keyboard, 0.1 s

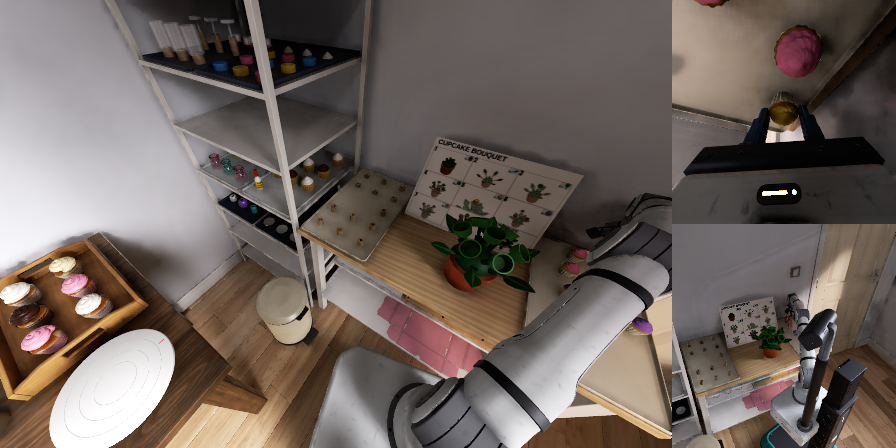R 871 599 401, 34 94 -3, 7 0 100, 42. Base. Camera 641, 0 74 68, 100 0 0

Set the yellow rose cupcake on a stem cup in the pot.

> a3 r14 x10
